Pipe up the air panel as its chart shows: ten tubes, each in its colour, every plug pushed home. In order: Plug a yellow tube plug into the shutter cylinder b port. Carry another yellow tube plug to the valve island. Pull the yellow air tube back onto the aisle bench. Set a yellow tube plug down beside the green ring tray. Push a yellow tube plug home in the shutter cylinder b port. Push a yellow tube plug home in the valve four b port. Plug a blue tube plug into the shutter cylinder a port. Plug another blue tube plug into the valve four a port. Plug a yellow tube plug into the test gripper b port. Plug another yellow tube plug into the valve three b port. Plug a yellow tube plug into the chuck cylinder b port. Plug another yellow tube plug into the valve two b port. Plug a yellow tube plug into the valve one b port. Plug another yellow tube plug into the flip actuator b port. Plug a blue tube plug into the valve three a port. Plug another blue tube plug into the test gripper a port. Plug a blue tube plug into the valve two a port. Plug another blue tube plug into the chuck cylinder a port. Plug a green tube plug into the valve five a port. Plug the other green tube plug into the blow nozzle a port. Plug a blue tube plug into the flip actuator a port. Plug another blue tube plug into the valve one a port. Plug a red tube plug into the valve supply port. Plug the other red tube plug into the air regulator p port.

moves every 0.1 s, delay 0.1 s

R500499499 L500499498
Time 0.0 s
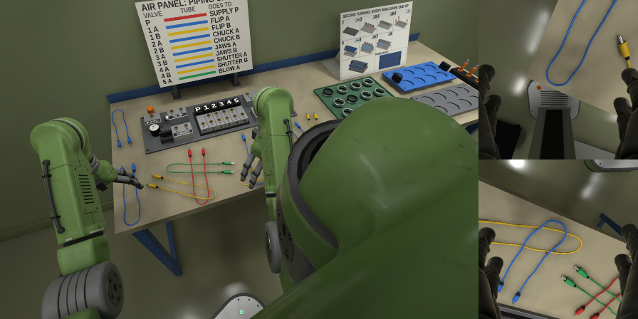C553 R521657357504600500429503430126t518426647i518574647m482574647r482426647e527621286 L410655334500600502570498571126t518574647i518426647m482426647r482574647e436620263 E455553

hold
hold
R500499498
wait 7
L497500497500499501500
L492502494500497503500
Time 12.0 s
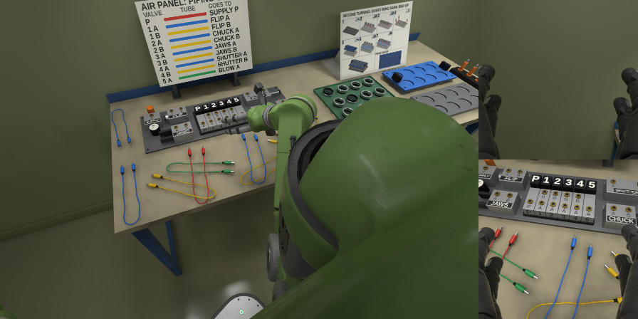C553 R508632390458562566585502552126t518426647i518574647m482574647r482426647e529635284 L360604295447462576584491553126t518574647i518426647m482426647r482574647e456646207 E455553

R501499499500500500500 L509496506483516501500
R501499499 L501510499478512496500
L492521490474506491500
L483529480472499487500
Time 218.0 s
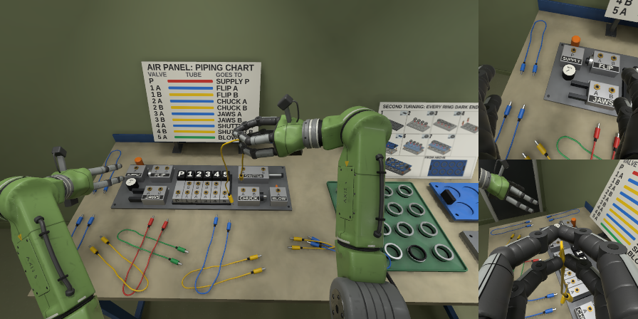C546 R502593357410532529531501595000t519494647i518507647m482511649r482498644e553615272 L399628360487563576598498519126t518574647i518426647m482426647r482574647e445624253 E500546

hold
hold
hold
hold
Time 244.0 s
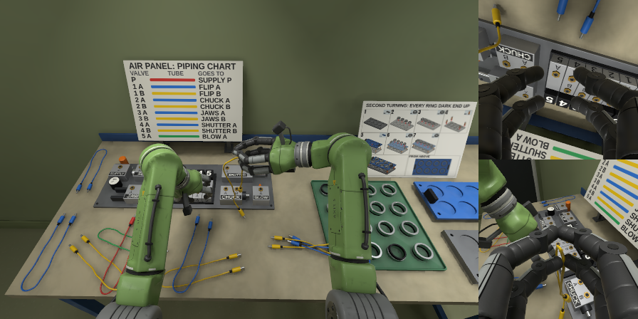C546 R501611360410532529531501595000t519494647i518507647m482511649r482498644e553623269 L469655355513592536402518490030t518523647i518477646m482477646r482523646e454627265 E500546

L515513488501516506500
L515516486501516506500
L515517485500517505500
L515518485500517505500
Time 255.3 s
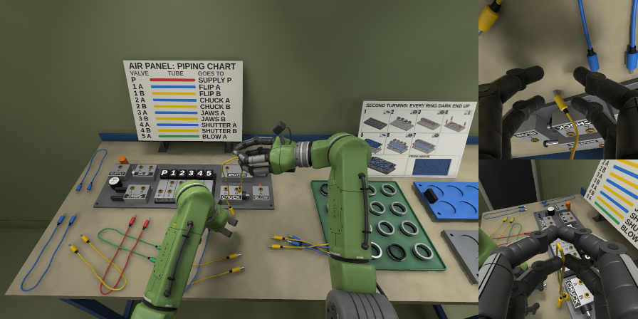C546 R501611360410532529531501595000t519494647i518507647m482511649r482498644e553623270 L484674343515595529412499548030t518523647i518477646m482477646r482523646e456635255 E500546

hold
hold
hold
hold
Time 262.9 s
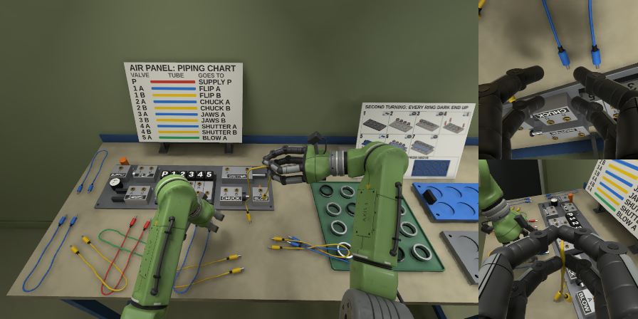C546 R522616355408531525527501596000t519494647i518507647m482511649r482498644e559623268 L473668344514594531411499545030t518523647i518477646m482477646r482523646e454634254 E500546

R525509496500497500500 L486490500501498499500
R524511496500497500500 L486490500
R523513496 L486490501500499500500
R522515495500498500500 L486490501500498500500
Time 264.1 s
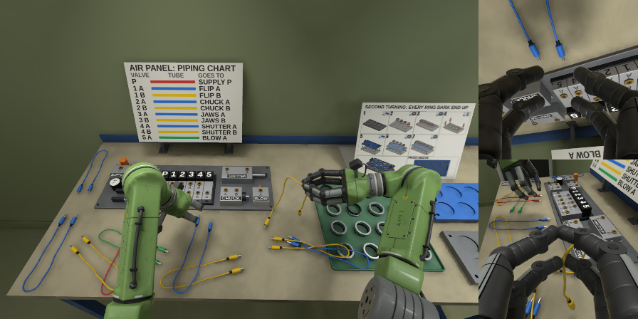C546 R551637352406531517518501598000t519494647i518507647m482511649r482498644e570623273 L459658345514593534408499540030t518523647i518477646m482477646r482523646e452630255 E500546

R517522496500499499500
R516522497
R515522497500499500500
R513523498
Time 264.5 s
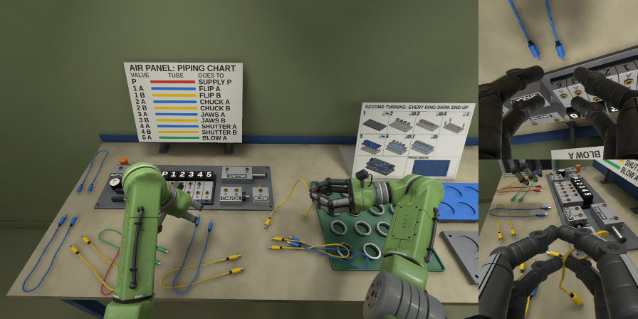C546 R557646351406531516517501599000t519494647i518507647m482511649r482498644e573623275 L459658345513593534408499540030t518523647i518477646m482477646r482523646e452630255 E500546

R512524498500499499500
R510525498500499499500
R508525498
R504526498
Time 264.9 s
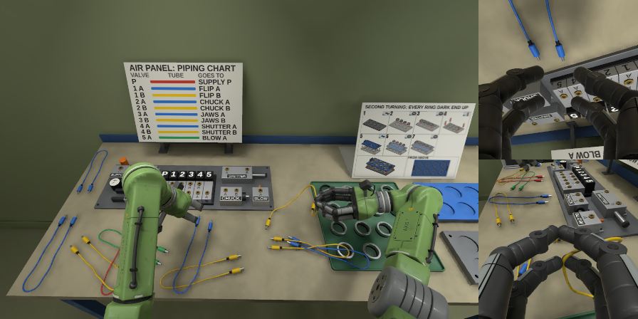C546 R562656350406531514515501599000t519494647i518507647m482511649r482498644e576625277 L459658345513593534408499540030t518523647i518477646m482477646r482523646e452630255 E500546

R501526498500500499500
R499525499
R499523499
R499518499
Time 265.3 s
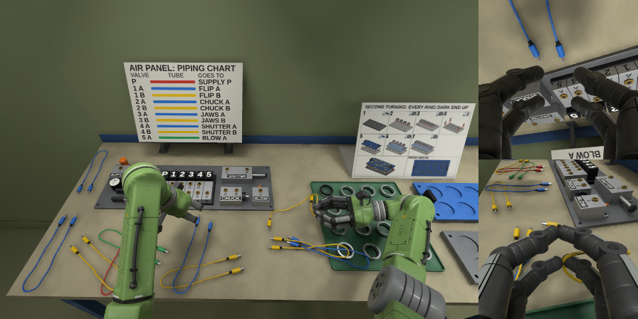C546 R563667350406531513514501599000t519494647i518507647m482511649r482498644e578628279 L459658345513593534408499540030t518523647i518477646m482477646r482523646e452630255 E500546

R499512499
R500506499
hold
hold
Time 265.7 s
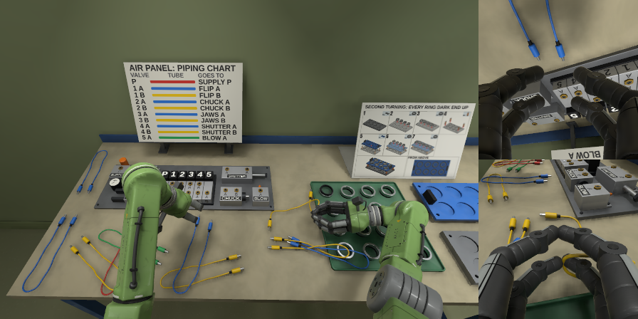C546 R563673350406532513515501599000t519494647i518507647m482511649r482498644e579630280 L459658345513593534408499540030t518523647i518477646m482477646r482523646e452630255 E500546

hold
R499494500
R499488502
R499481504
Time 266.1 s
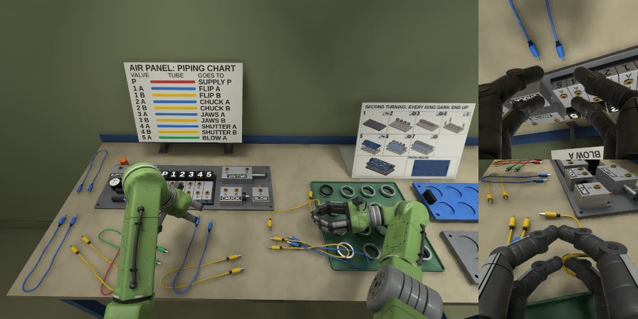C546 R564673350406532514515501599000t519494647i518507647m482511649r482498644e578630280 L459658345513593534408499540030t518523647i518477646m482477646r482523646e452630255 E500546

R499477505e500495503
R499474506
R498473506
R498473506
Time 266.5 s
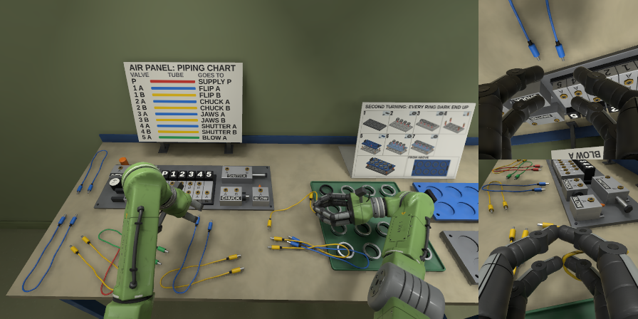C546 R564664353406532514515501599000t519494647i518507647m482511649r482498644e578627280 L459658345513593534408499540030t518523647i518477646m482477646r482523646e452630255 E500546

R498473506
R497472505
R497472505
R496472504
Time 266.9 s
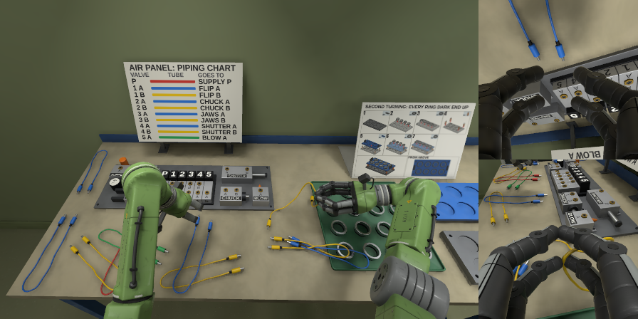C546 R563651356406532514515501599000t519494647i518507647m482511649r482498644e578621282 L459658345513593534408499540030t518523647i518477646m482477646r482523646e452630255 E500546

R495473504
R493474504
R491474504
R487475503e495497501 Le500499501
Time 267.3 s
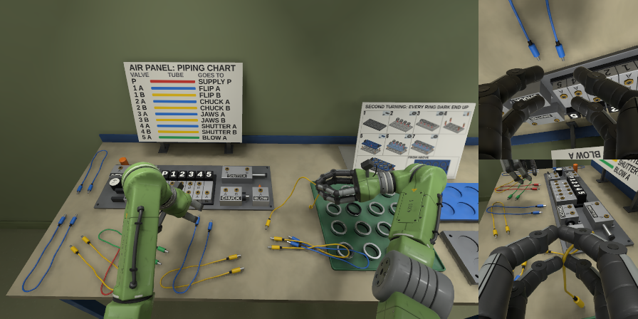C546 R561642358406532514515501599000t519494647i518507647m482511649r482498644e577618282 L459658345513593534408499540030t518523647i518477646m482477646r482523646e452630255 E500546

R484479502
R480489500
R477499499
R477510498
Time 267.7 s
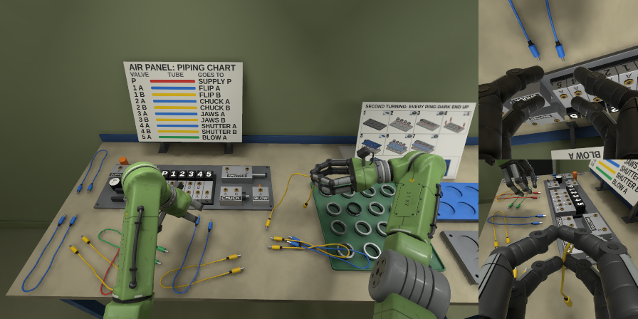C546 R555633359406532514515501599000t519494647i518507647m482511649r482498644e574617282 L459657345513593533408499540030t518523647i518477646m482477646r482523646e452630255 E500546

R479515497
R482519497
R485522496
R489523495
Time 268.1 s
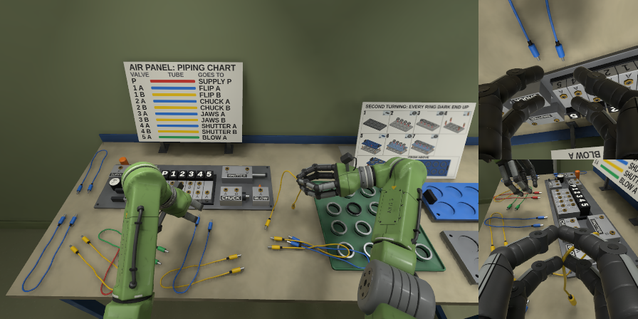C546 R546639359406532514515501599000t519494647i518507647m482511649r482498644e570622279 L459657345513593534408499540030t518523647i518477646m482477646r482523646e452630255 E500546

R492525494
R495525493
R496526492
R497525492
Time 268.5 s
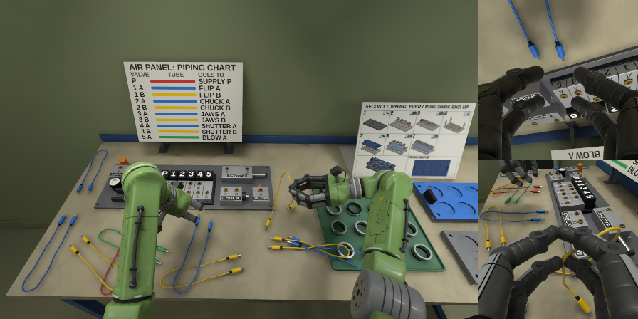C546 R543650357406532513515501599000t519494647i518507647m482511649r482498644e568627277 L459657345513593534408499540030t518523647i518477646m482477646r482523646e452630255 E500546

R497526491
R498526491
R498524491
R498522491
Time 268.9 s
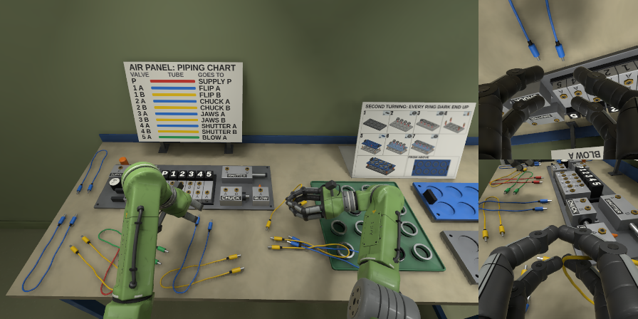C546 R542661354406532514515501599000t519494647i518507647m482511649r482498644e567631274 L459657345513593534408499540030t518523647i518477646m482477646r482523646e452630255 E500546

R498521492
R499516493
R500511494
R500505497
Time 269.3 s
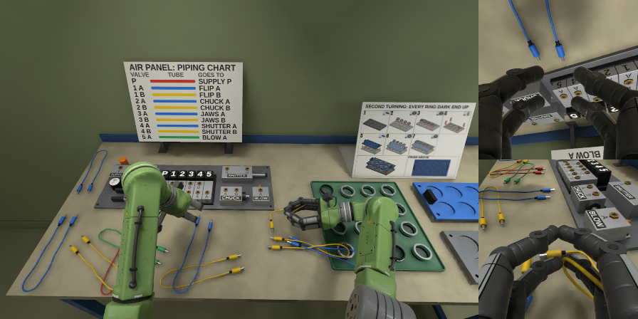C546 R541670351406532514515501599000t519494647i518507647m482511649r482498644e566634272 L459657345513593534408499540030t518523647i518477646m482477646r482523646e452630255 E500546

hold
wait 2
Rt500501499i500497498m500492496r500499501
Rt500487501i500511500m500506498r500485503
Rt500473500i500526500m500522498r500470502
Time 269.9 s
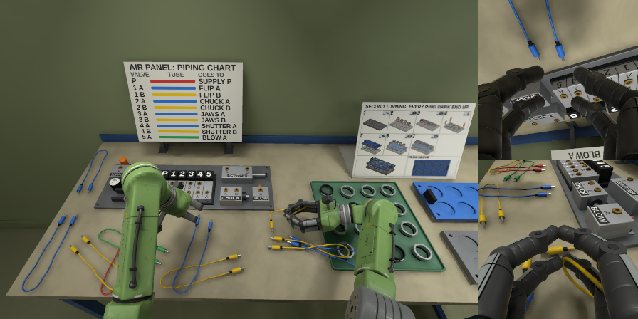C546 R541671350406532514515501599000t519494647i518507647m482511649r482497644e566634272 L459657345513593534408499540030t518523647i518477646m482477646r482523646e452630255 E500546

Rt500471500i500530500m500527499r500468501
hold
hold
hold
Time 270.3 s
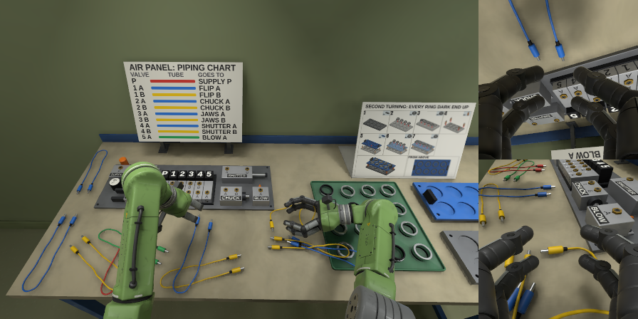C546 R541671350406532514515501599053t519465647i518534647m482534647r482466647e566634272 L459657345513593534408499540030t518523647i518477646m482477646r482523646e452630255 E500546

hold
Rt500499500m500501500
hold
hold
R504499498
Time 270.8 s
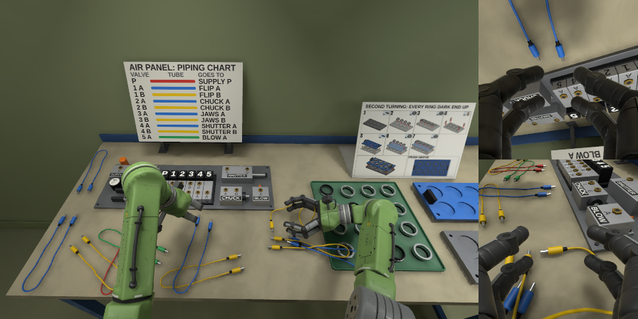C546 R541671350406532514515501599060t519462647i518538647m482538647r482462647e566634272 L459657345513593534408499540030t518523647i518477646m482477646r482523646e452630255 E500546

R509497498
R515495498
R519494497
R520492497
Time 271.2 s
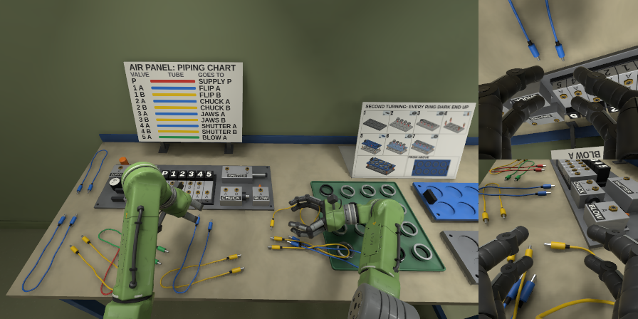C546 R546670350406532514515501599060t519462647i518538647m482538647r482462647e567633273 L459657345513593534408499540030t518523647i518477646m482477646r482523646e452630255 E500546

R520491498
R520490497
R520490496
R519489496
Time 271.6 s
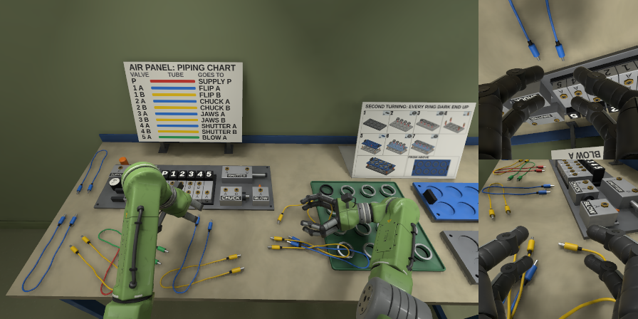C546 R555666349406532514515501599060t519462647i518538647m482538647r482462647e572630275 L459657345513593534408499540030t518523647i518477646m482477646r482523646e452630255 E500546

R518489496
R518488496500501500500
R518487496
R517486496
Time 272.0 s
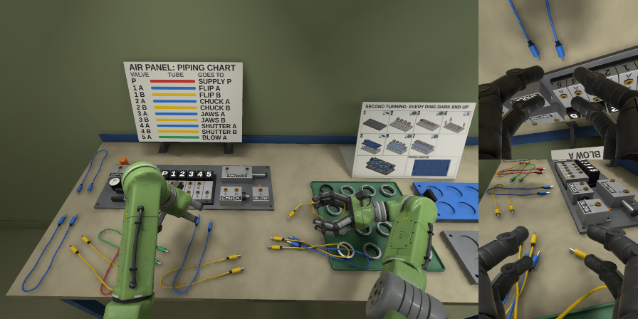C546 R562662348406532515516501599060t519462647i518538647m482538647r482462647e575627275 L459657345513593534408499540030t518523647i518477646m482477646r482523646e452630255 E500546

R516486496500501500500
R515486496
R514486495500501500500
R511488496500501500500
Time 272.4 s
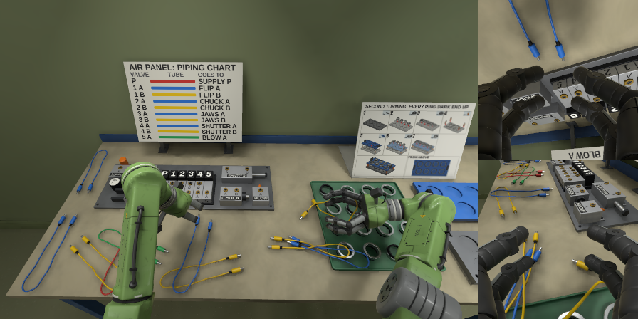C546 R569656346407532516517501598060t519462647i518538647m482538647r482462647e579622276 L459657345513593534408499540030t518523647i518477646m482477646r482523646e452630255 E500546

R507492497
R503495498
hold
hold
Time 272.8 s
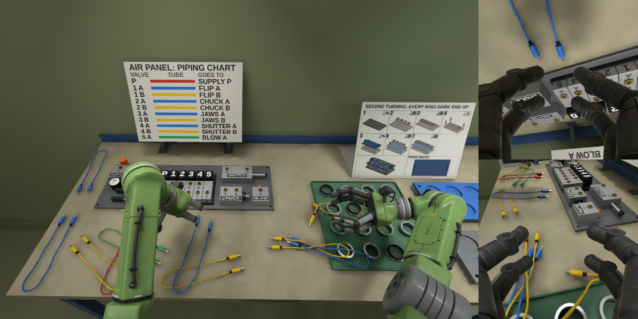C546 R572654345407532517518501598060t519462647i518538647m482538647r482462647e580619276 L459657345513593534408499540030t518523647i518477646m482477646r482523646e452630255 E500546

hold
hold
R496496499500500501500
R493491500500501502500
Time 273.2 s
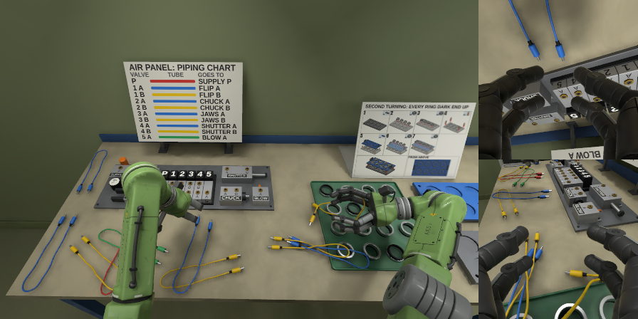C546 R572653345407531517518501598060t519462647i518538647m482538647r482462647e580619276 L459657345513593534408499540030t518523647i518477646m482477646r482523646e452630255 E500546

R488486501501501503500
R485482501501501503500
R483480502501501504500
R483478503501502505500
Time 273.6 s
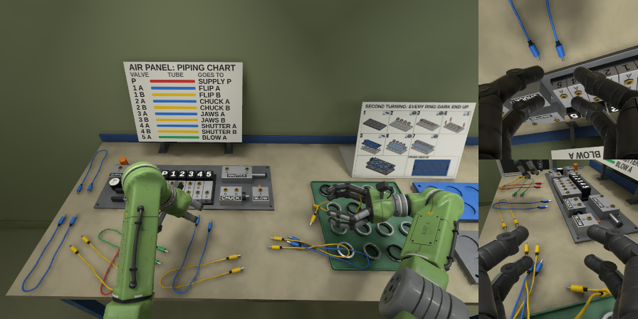C546 R567648346406528518519501598060t519462647i518538647m482538647r482462647e578619274 L459657345513593534408499540030t518523647i518477646m482477646r482523646e452630255 E500546

R483479504501502505500
R483479504502503504500
R483478504502503503500
R483478504501503503500
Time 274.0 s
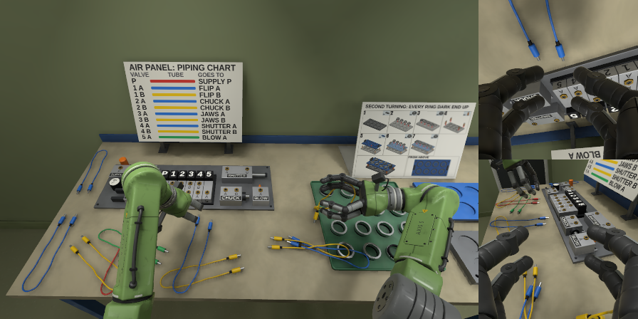C546 R560639349405522522523501597060t519462647i518538647m482538647r482462647e574619272 L459657345513593533408499540030t518523647i518477646m482477646r482523646e452630255 E500546

R484478505501503503500
R484478505501504502500
R484477506500504501500
R485478506500504501500
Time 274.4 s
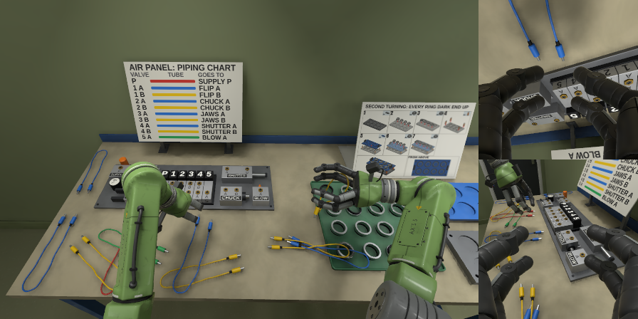C546 R554630351406519527528501596060t519462647i518538647m482538647r482462647e570619269 L459657345513593534408499540030t518523647i518477646m482477646r482523646e452630255 E500546

R487477506500504500500
R488476506501505500500
R488476506501505500500
R488476505500505500500
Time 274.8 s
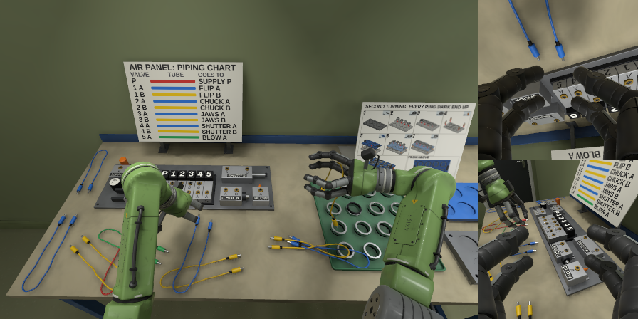C546 R549620355408519533534501594060t519462647i518538647m482538647r482462647e566618267 L459657345513593534408499540030t518523647i518477646m482477646r482523646e452630255 E500546

R488476506500506500500
R488477507500507501500
R488477508501507501500
R487477508501507500500
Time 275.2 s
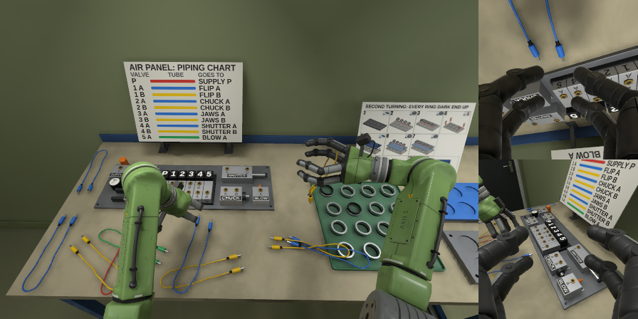C546 R544610359411519541542501591060t519462647i518538647m482538647r482462647e564617265 L459657345513593534408499540030t518523647i518477646m482477646r482523646e452630255 E500546

R485479508500508500500
R483481509500509500500
R480486510500509500500
R477489510500509500500
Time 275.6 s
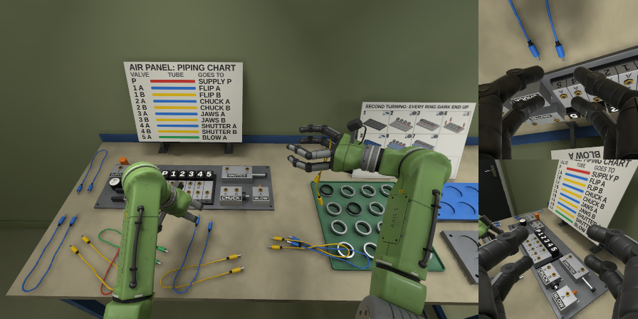C546 R538602363416519551552501585060t519462647i518538647m482538647r482462647e560616263 L459657345513593534408499540030t518523647i518477646m482477646r482523646e452630255 E500546

R476491510500510500500
R476492509501510500500
R476493509501510500500
R475494509500509500500
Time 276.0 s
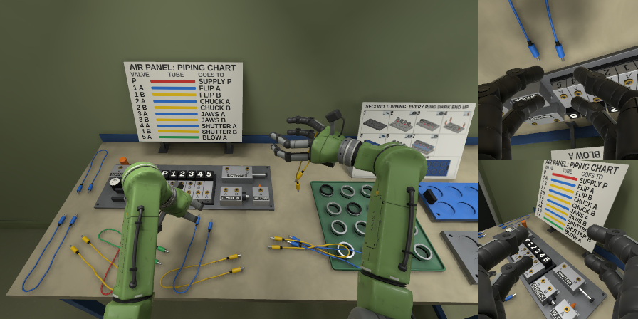C546 R528599368424519562563501577060t519462647i518538647m482538647r482462647e556617260 L459657345513593534408499540030t518523647i518477646m482477646r482523646e452630255 E500546

R474495509500509500500
R474496508500509500500
R475497508501509500500
R475497508501509500500
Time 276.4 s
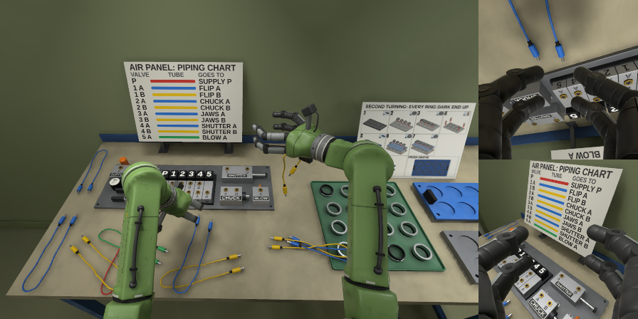C546 R518597373433519571573501569060t519462647i518538647m482538647r482462647e553618257 L459657345513593534408499540030t518523647i518477646m482477646r482523646e452630255 E500546

R474498508500509500500m500501500
R474498507500509500500
R476498506500508500500
R478499506500507500500
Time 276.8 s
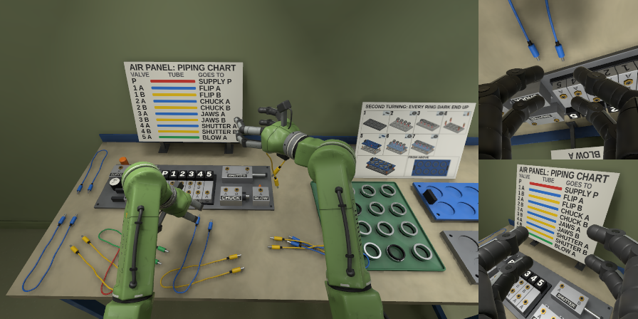C546 R508596377442519579581501559060t519462647i518538647m482538647r482462647e550618257 L459657345513593534408499540030t518523647i518477646m482477646r482523646e452630255 E500546

R482499505500506500500
R487499503500504500500
R494500500500502500500
hold
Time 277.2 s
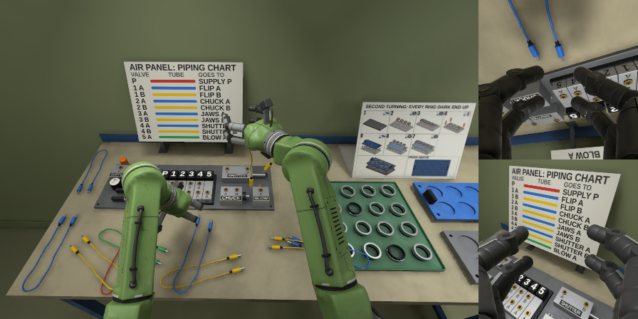C546 R502596380448519583585501553060t519462647i518538647m482538647r482462647e548617257 L459657345513593534408499540030t518523647i518477646m482477646r482523646e452630255 E500546

R500499498
hold
R500499499
Rm500500499
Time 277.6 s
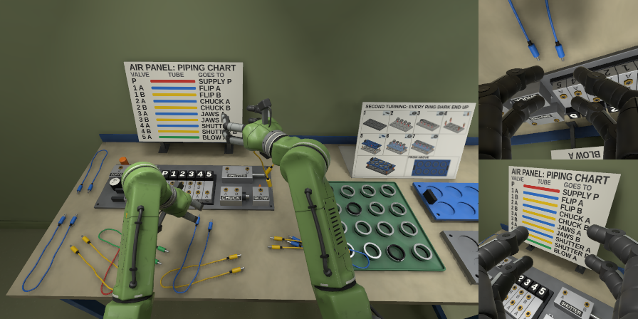C546 R501596380448519583585501553060t519462647i518538647m482538647r482462647e548617258 L459657345513593534408499540030t518523647i518477646m482477646r482523646e452630255 E500546

hold
Rm500499500
hold
hold
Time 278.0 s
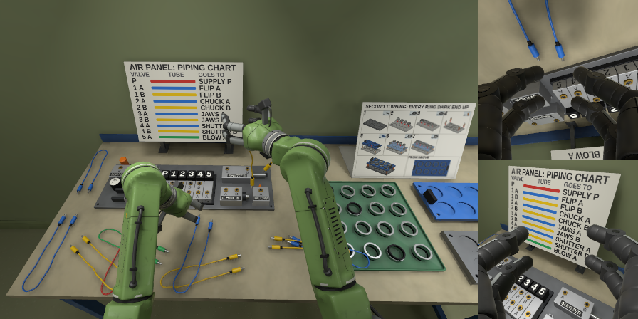C546 R501596380448519583585501553060t519462647i518538647m482538646r482462647e548617257 L459657345513593534408499540030t518523647i518477646m482477646r482523646e452630255 E500546

hold
hold
hold
hold
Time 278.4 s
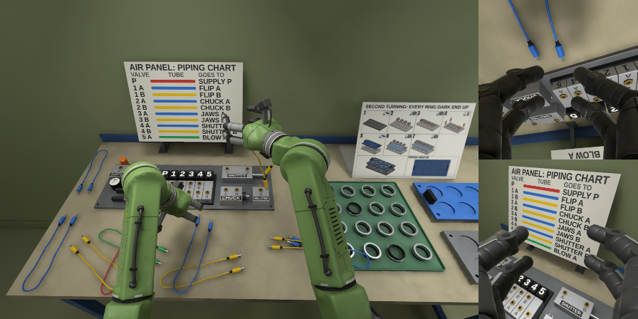C546 R501596380448519583585501553060t519462647i518538647m482538646r482462647e548617258 L459657345513593534408499540030t518523647i518477646m482477646r482523646e452630255 E500546

Rm500501500
hold
hold
hold
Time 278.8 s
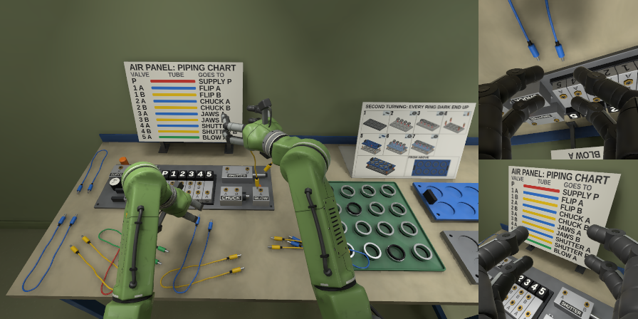C546 R501596380448519583585501553060t519462647i518538647m482538646r482462647e548617258 L459657345513593534408499540030t518523647i518477646m482477646r482523646e452630255 E500546

hold
hold
hold
hold
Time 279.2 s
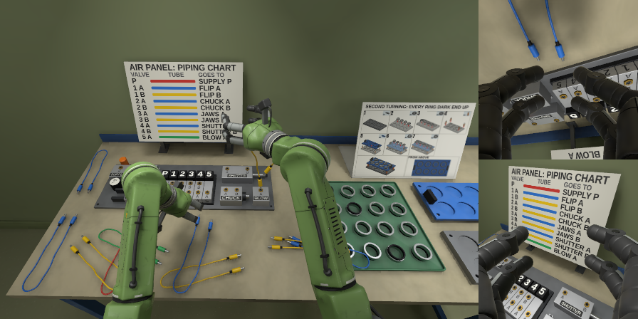C546 R501596380448519583585501553060t519462647i518538647m482538646r482462647e548617258 L459657345513593534408499540030t518523647i518477646m482477646r482523646e452630255 E500546

hold
hold
hold
hold
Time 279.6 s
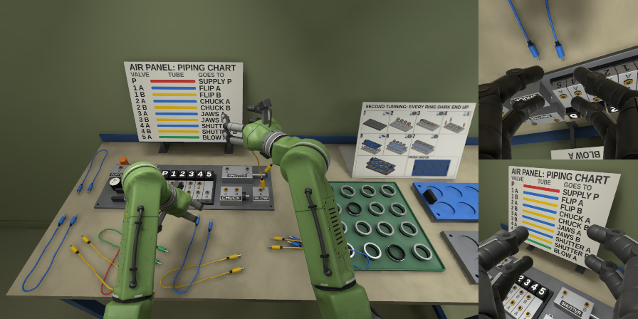C546 R501596380448519583585501553060t519462647i518538647m482538646r482462647e548617258 L459657345513593534408499540030t518523647i518477646m482477646r482523646e452630255 E500546

Rm500500501
hold
hold
hold
